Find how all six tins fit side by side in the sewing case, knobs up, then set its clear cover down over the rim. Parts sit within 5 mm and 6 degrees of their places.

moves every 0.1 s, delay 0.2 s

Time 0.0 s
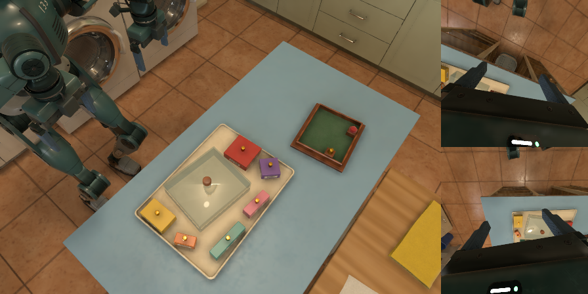C559 R417654356499600500547500588110e359633322 L449675437499600500546500589110e460641508

hold
B501501497
B503505489
B507510478
B510515466
B514519456
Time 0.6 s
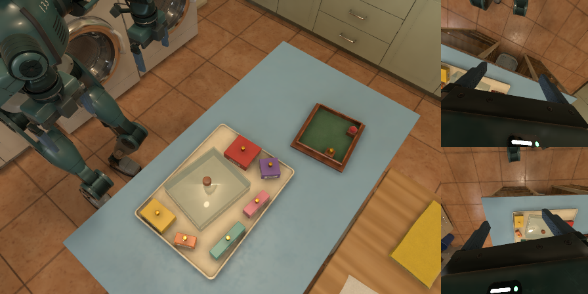C559 R416654355499600500549500587110e358633322 L450675436500600500548500588110e462641507

B517523446
B519527438
B521530431
B523531427
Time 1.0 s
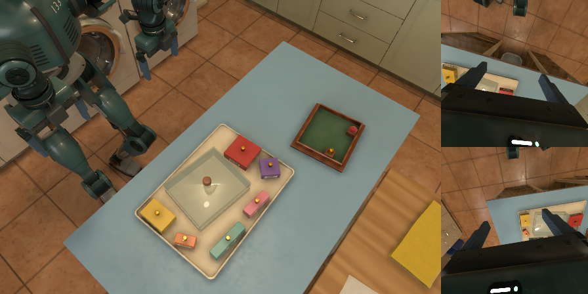C559 R412654351499600500560500580110e351633326 L457675426500600501560500580110e477641496

B525533423
B526534420
B526534419
B526533420
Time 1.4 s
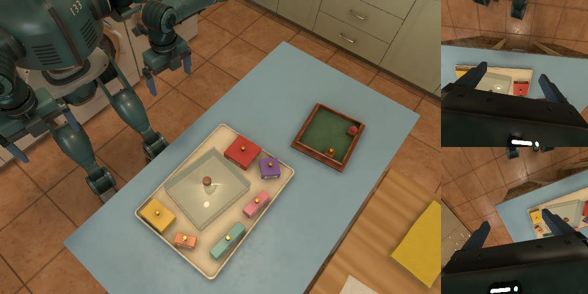C559 R405654346500600501576500565110e340633334 L466675409500600501576500565110e499641474

B524532424
B523530428
B521528434
B518525441
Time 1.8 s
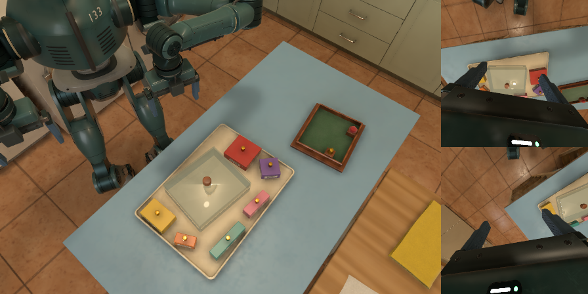C559 R396654341500600501589500545110e330633345 L470675389500600501589500546110e517641444

B515522450
B512518459
B509513470
B506508481
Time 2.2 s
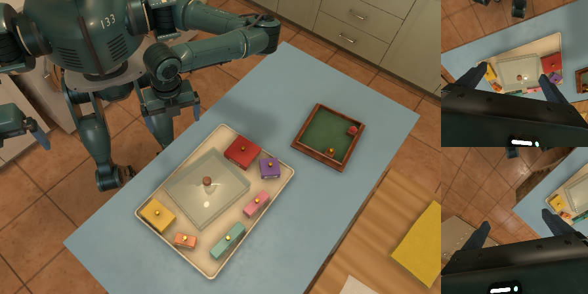C559 R389654340500600501595500530110e324633355 L470675375500600501595500531110e526641419

hold
hold
hold
hold
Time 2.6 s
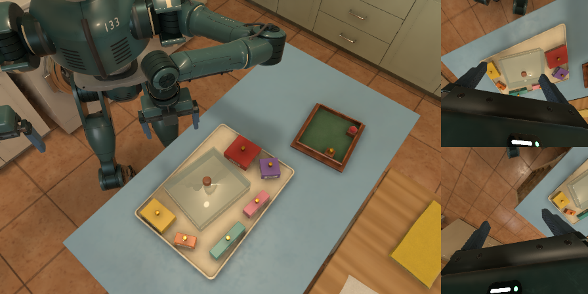C559 R388654339500600501597500525110e323633359 L469675370500600501597500526110e528641410

hold
L508504502500498500460e506497509
L517509505500495500460e512496519
L526513508500491500460e516501526
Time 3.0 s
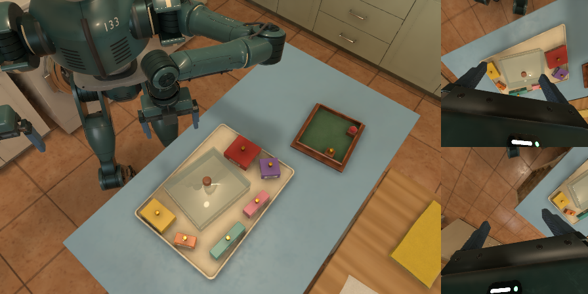C559 R387654339500600501597500525110e323633359 L469675371500600501596500526109e528641410

L531515510500487500460
L533517510500483500460
L533518510500481500460
L533518510500481500460
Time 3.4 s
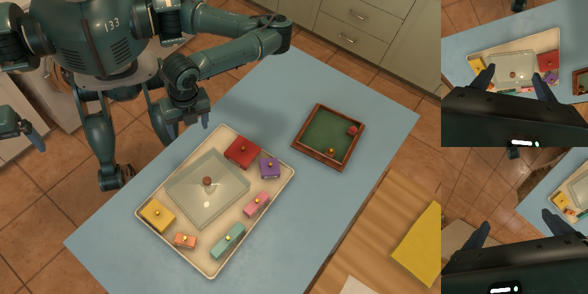C559 R387654339500600501597500525110e323633359 L481681374500600501591500541074e534642420

L533519511500480500466
L532519511500480500500
L531520510500481500500
L531521509500481499500
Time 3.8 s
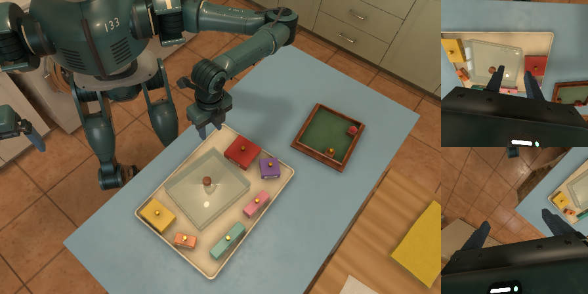C559 R387654339500600501597500525110e323633359 L494689378499600500576500565038e540647433

L530522510500480499500
L528524510501480500500
L526527508500481500500
L523530506500482500500
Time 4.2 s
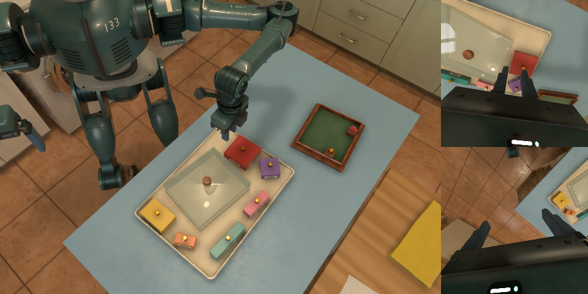C559 R387654339500600501597500525110e323633359 L507698382500600500554500584026e543650445

L519531506500484500500
L513530505500488500500
L508527503500492500500
L504520501
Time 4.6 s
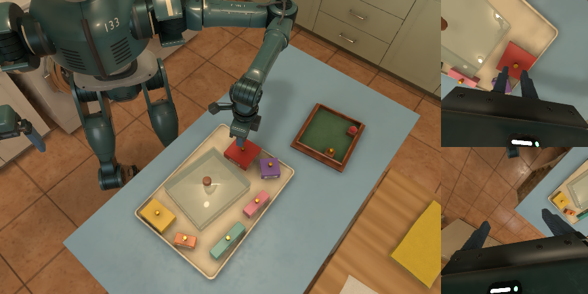C559 R387654339500600501597500525110e323633359 L516711385499600501531500595026e544653453

L501512500
L500506500
hold
L500501500500499500500
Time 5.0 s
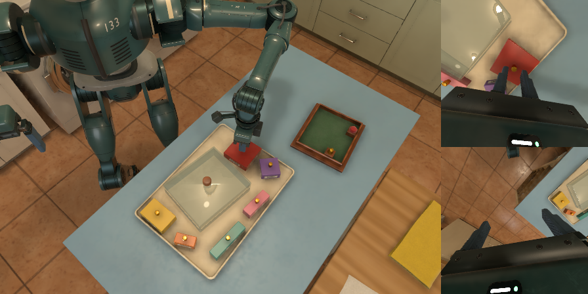C559 R387654339500600501597500525110e323633359 L517718385499600501526500596026e544655454

hold
hold
hold
L500503500
L500507500
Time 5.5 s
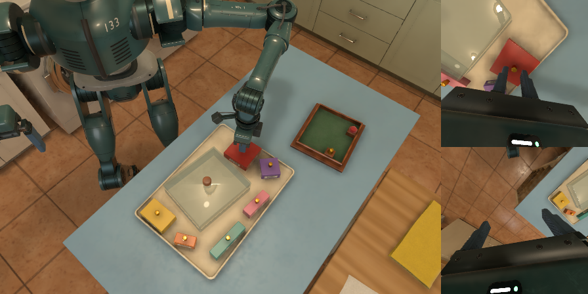C559 R387654339500600501597500525110e323633359 L517719385499600501525500597026e544655454

L500512500
L500514499
L500511499
L500507500
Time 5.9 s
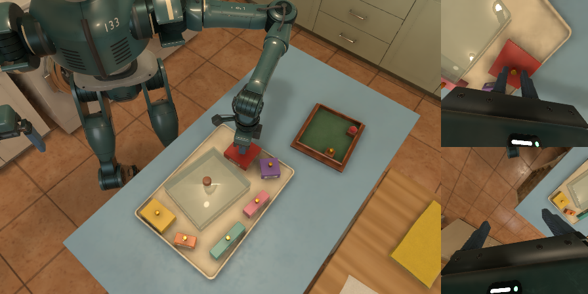C559 R387654339500600501597500525110e323633359 L517722385499600501525500597026e544656454

hold
hold
L500500500500500500473
hold
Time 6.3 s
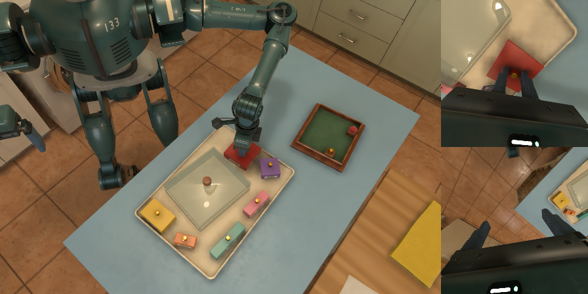C559 R387654339500600501597500525110e323633359 L517725385499600501525500597026e544656453

hold
hold
hold
hold
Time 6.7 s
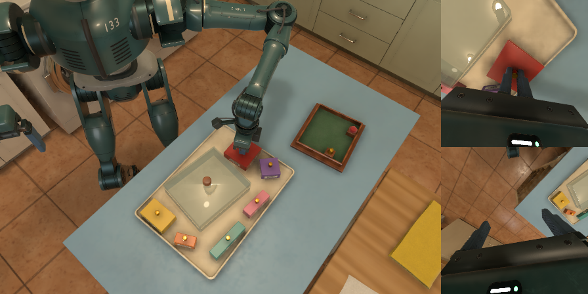C559 R387654339500600501597500525110e323633359 L517725385499600501526500597011e544656453

L500490500
L502479500
L509466502
L519459505
L532461508500499500500
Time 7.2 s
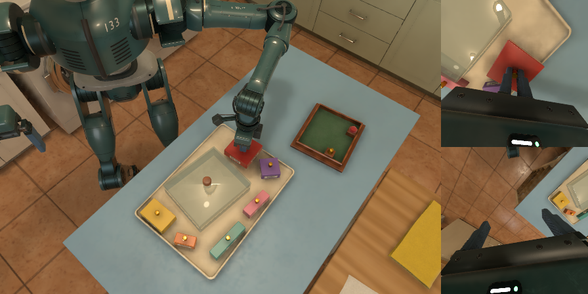C559 R387654339500600501597500525110e323633359 L518719385499600501526500597011e544655454

L542469510500498500500
L550480510500498500500
L553488511500498499500
L555494512500498499500
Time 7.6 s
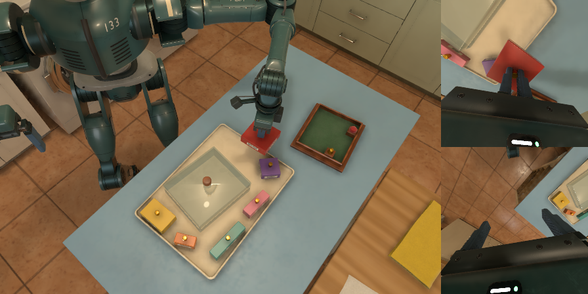C559 R387654339500600501597500525110e323633359 L532704389499600500524500597011e543653461

L556498513500498499500
L556502512500498500500
L554504512500498499500
L549508511500498499500
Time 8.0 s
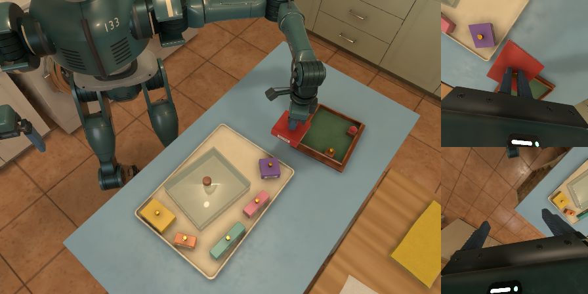C559 R387654339500600501597500525110e323633359 L556702393499600500521500598011e543652466

L544512509
L531515506
L517516503
L507512501
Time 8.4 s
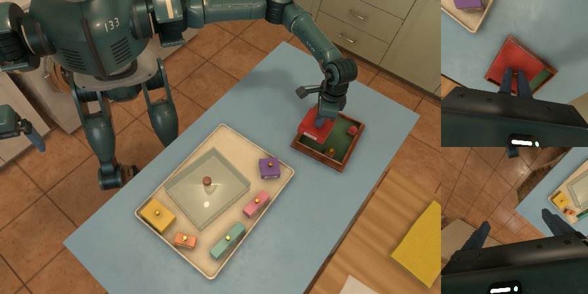C559 R388654339500600501597500525110e323633359 L576706398499600500519500598011e543652464

L502508499
hold
L499502499500499500500
hold
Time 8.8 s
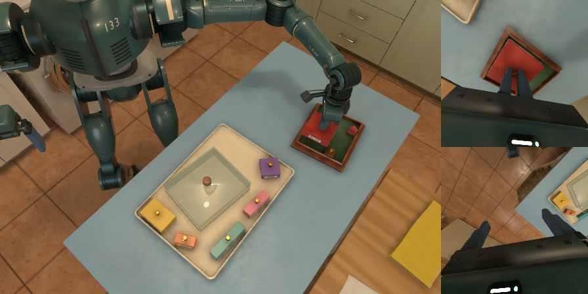C559 R387654339500600501597500525110e323633359 L579710398499600500519500598011e543653463

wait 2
L500501500
L500503500
L500505500
L499506499
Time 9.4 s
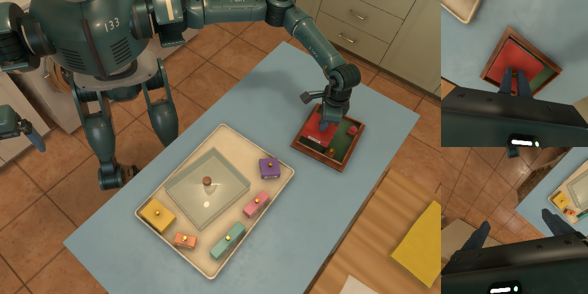C559 R387654339500600501597500525110e323633359 L579711398499600500518500598011e543653463

L499506499
L499505499
L500505500500499500500
L500505500
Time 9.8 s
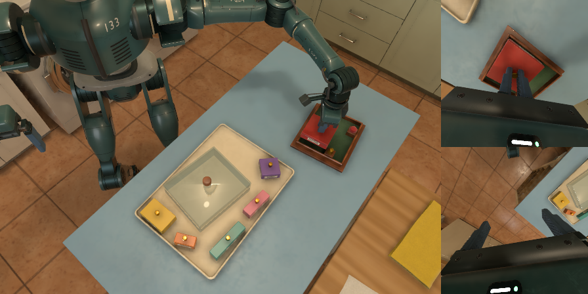C559 R388654339500600501597500525110e323633359 L578713398499600500518500598011e543654463

L500505500
L500505500
L500505500
L500505500
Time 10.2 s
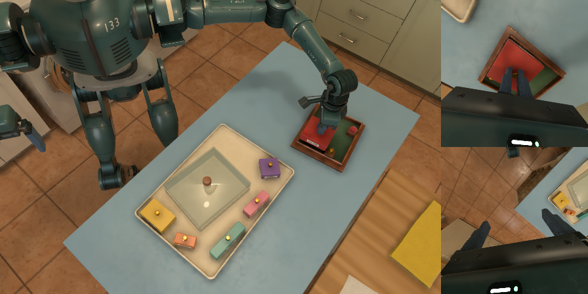C559 R388654339500600501597500525110e323633359 L578716398499600500517500599011e543654462

L500505500
L500505500
L500506500
L500506500
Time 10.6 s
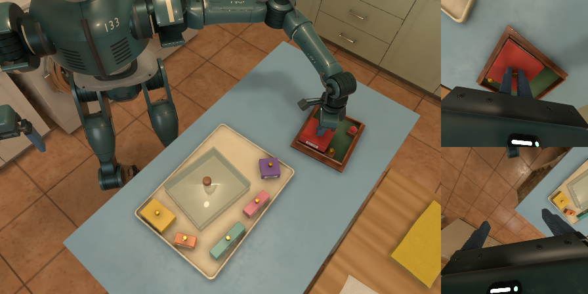C559 R388654339500600501597500525110e323633359 L578718398499600500517500598011e543654462

L500505500
L500505500
L500505500
L499505500
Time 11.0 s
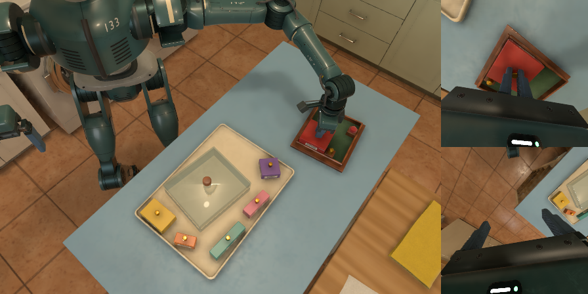C559 R388654339500600501597500525110e323633359 L578720398499600500517500598011e543655462

L499505499
L500504500
L500502500
hold
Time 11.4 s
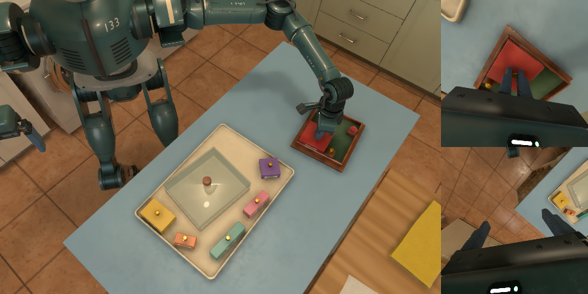C559 R388654339500600501597500525110e323633359 L578723397499600500517500598011e543655461

hold
L500502500500500500514
L500502500500500500510
hold
hold
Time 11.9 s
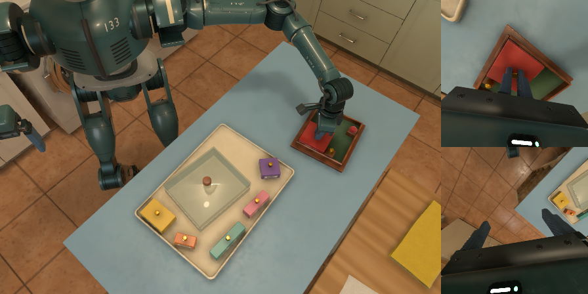C559 R387654339500600501597500525110e323633359 L578723397499600500517500598012e543655461

L500497500
L500488500
L499477500
L498469498
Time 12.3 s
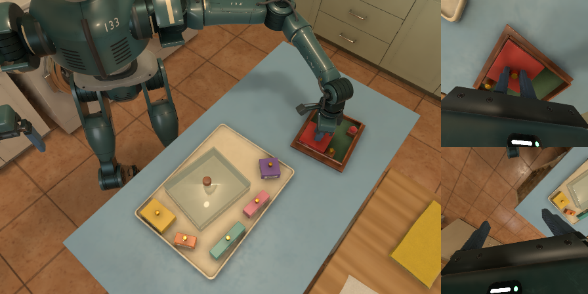C559 R387654339500600501597500525110e323633359 L578723397499600500517500598021e543655461

L493469493500499500505
L480477484500497500500
L468486475500495500500
L460492468500492500500
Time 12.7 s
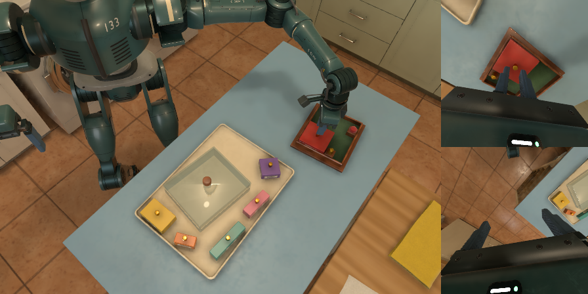C559 R387654339500600501597500525110e323633359 L577712396499600500517500599022e543654462

L457496464500489500500
L456498464500488501500
L456498464500488501500
L456499464500488500500e498500469
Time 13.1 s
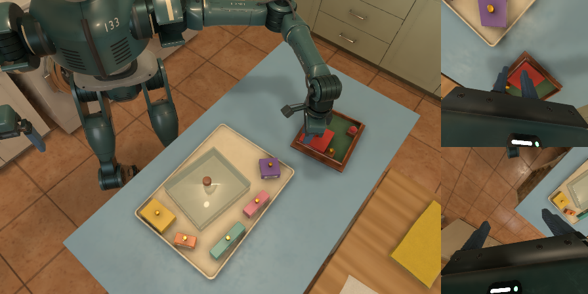C559 R387654339500600501597500525110e323633359 L561707384500600500505500600026e544654456

L456499464500488500500
L456500464500488500500
L456501464500487500500
L456500465500487500500
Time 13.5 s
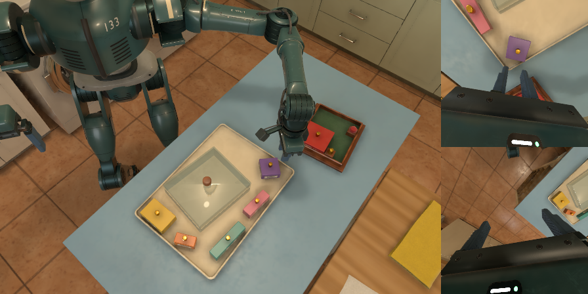C559 R388654339500600501597500525110e323633359 L542707368500600500488500599026e543655443

L456500465499488501500
L456500465499488500500
L456501465500488500500
L456501465500488500500e478499460
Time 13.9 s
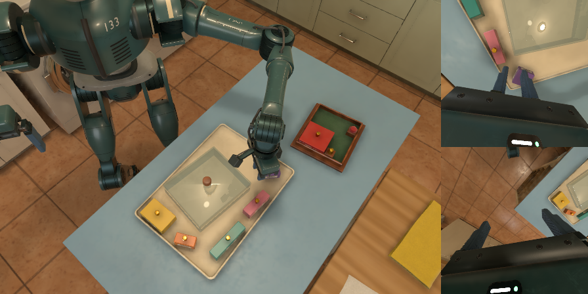C559 R387654339500600501597500525110e323633359 L523707353499600500470500595026e538657427

L456501465500487500500
L456500464499487500500
L456500464499488500500
L456502464499488500500
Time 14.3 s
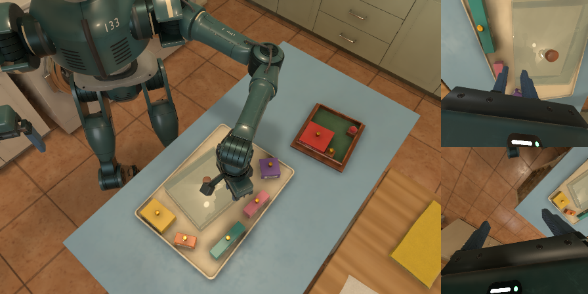C559 R387654339500600501597500525110e323633359 L504707338500600500453499588026e528657409

L457505465500488500500
L458510467500489500500
L464514471499491500500
L474520479499494500500
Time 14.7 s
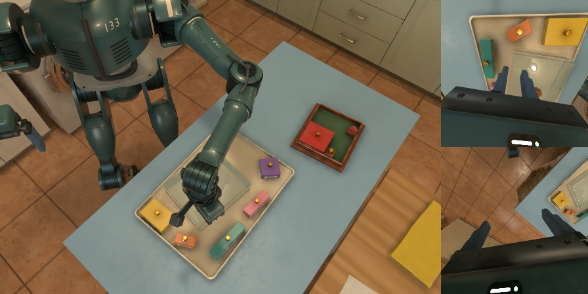C559 R387654339500600501597500525110e323633359 L485708323499600500438500578026e512658393

L486521487499496500500
L495516494
L499509498
L500505500
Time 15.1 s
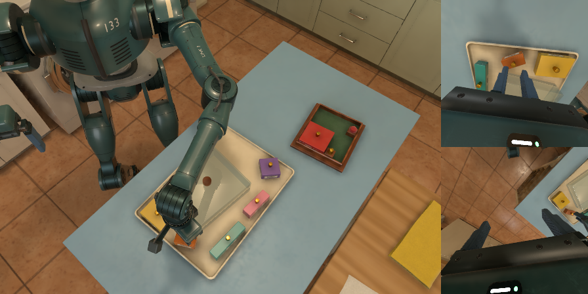C559 R387654339500600501597500525110e323633359 L474715313500600500430500571026e498660385

L500502500500500500500
hold
L500500500
hold
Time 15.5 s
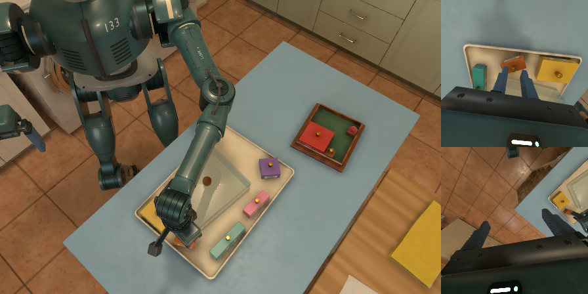C559 R387654339500600501597500525110e323633359 L473718313500600499429500571026e497662385

hold
L501504500
L502508500
L502512500
L501514499
L500512500
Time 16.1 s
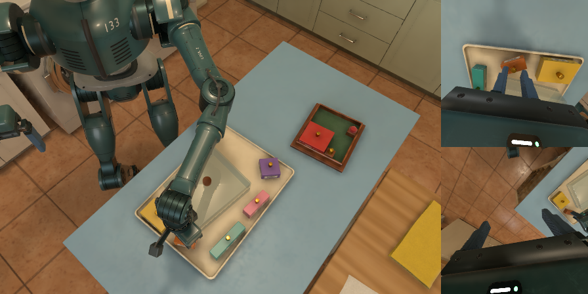C559 R387654339500600501597500525110e323633359 L474720313500600499429500571026e497662385

L500507500
L501503500
hold
L500500500
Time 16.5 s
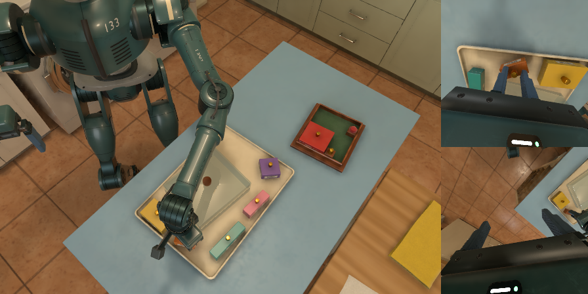C559 R387654339500600501597500525110e323633359 L474724313500600500429500571026e496664385

L500500500500500500473
hold
hold
hold
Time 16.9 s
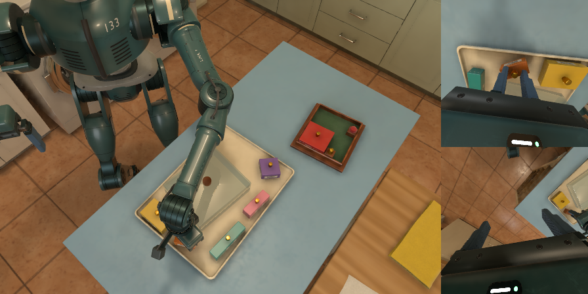C559 R387654339500600501597500525110e323633359 L474725313500600500429500571024e496665385

hold
hold
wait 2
L500490500
L500478500
